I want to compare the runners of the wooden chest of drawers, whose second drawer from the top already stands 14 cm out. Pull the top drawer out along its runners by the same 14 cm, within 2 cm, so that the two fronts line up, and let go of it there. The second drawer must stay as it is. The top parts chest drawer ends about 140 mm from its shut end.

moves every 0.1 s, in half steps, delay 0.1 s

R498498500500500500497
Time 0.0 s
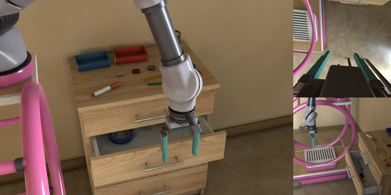C535 R518693444498600501597502525080e476539459

R497502508502504502500
R495510521505510507492
R491518541508518513500
R488524561509524518487
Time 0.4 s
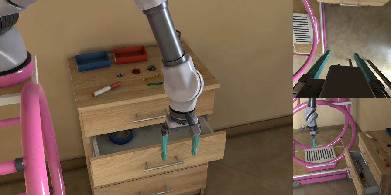C535 R517695447495600503598505520080e477540460

R487528571511528520500
R485530572513530520495
R485528570513530520500
R485528569513530522494
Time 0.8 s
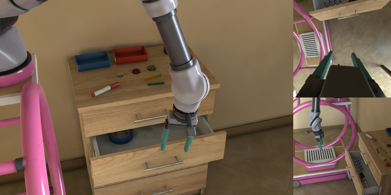C535 R514701462482597513598518501062e482547465

R485528569513530522500
R487526571513530520495
R486524575513530520500
R486524575513530520495
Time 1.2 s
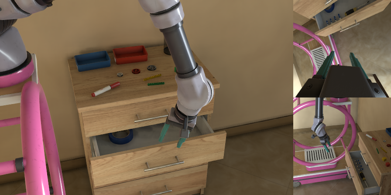C535 R510707477471592526592534482051e486556467

R487526573513530520500
R487526571513530520495
R487526571513530522500
R488528573513530522494
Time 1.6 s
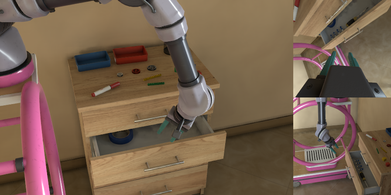C535 R507713493465584541580550466041e489565469

R491528569513530520500
R491526571513530520500
R491526571513530520500e510554504
R491526571513532520500e508556503
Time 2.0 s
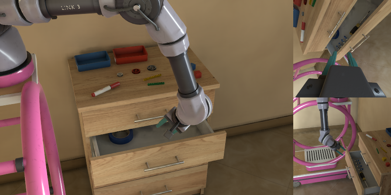C535 R504718509463574556562564456035e492576469

R491526571513532520500
R493526572513530520500
R493528572513530520500
R493528572513530520500
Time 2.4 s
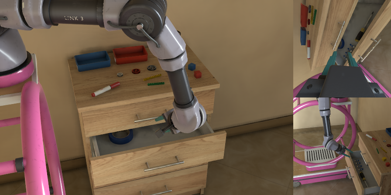C535 R502724526466563570541577451035e493588470

R489528569513532520500
R487526569513532520500
R487522555511526518500
R492516537508518511500
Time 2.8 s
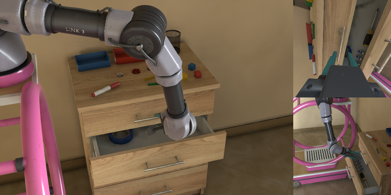C535 R499730541474552581517586451035e493601469

R495508517503510505500
R497502506
hold
hold
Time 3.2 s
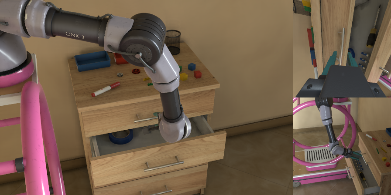C535 R499732545477549584511587452035e492606469

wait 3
R496496497
hold
hold
R500498502
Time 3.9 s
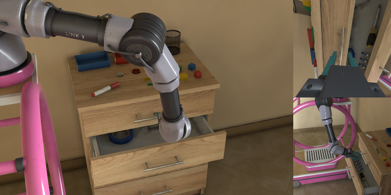C535 R499731545477549584511587452035e492605468

R499502508
R495506517
R493514529502500500500
R494518540
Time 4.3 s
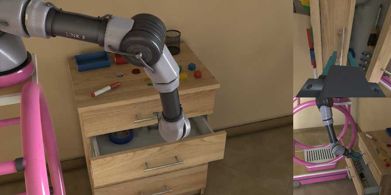C535 R498733547477549584511587452035e492606470

R494520540
R495516532
R495510521
R494506513
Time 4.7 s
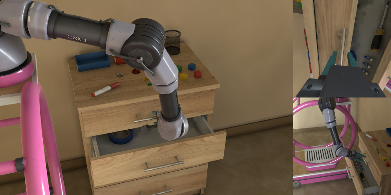C535 R497737555477548584511588453035e492612474

hold
hold
R500496500500500498465
hold
R500498498500500500500
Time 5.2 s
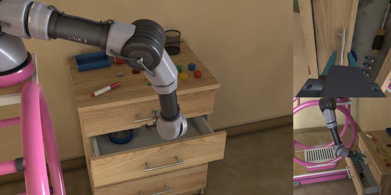C535 R497737556477548584512587453035e492613475

R498498498
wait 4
R501498494
R502498488
R506498475
R511498455
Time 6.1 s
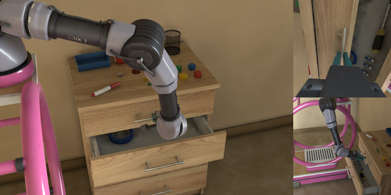C535 R497737556477548584511587453012e492613475

R516498436
R518498426
R518498424
R518498422
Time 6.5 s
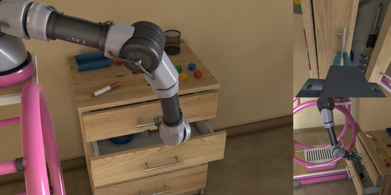C535 R499737546477548585511588453012e492612471

R520498422
R520498424
R517498428
R517498434
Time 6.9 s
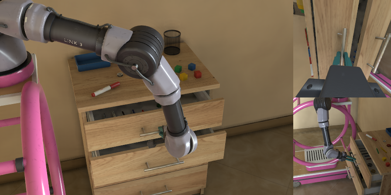C535 R503737532477548585511588453012e490613464

R513498445
R510498461
R506498475
hold
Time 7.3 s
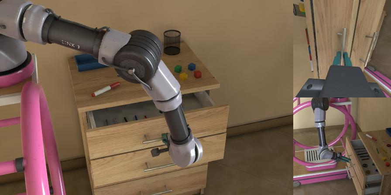C535 R506737523477548585511588453012e489614460

hold
hold
R498498500500500500500
hold
hold
hold
R498498498500500500523
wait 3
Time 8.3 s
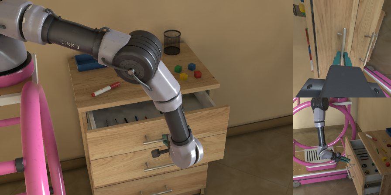C535 R506737522477548585511588453012e489614460

hold
R500496500
hold
R503494492
R505488479500502498540
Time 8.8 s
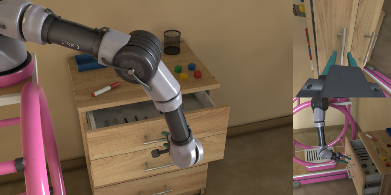C535 R506737522477548585511588453035e489614460

R510478461500502498540
R512468447500500500515
R516464440
R516464440
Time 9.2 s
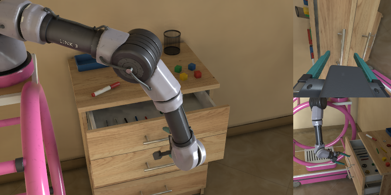C535 R508734515478548585511588453080e488610456

R512470451
R505480468
R501488484
hold
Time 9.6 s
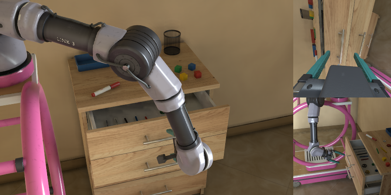C535 R511728505477548585511588453080e487606452

hold
hold
hold
hold
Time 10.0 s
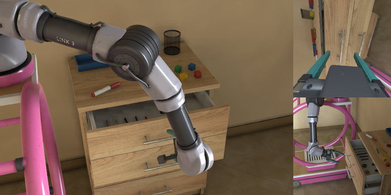C535 R511727504477548585511588453080e487606451

hold
hold
hold
hold
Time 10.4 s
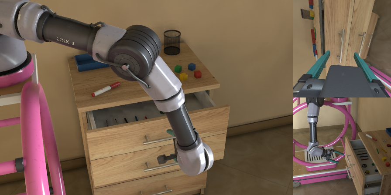C535 R511727504477548585511588453080e487606451

hold
hold
hold
hold
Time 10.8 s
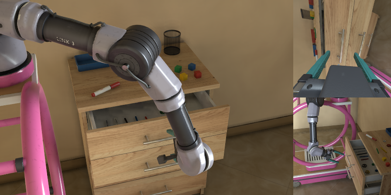C535 R511727504477548585511588453080e487606451

done
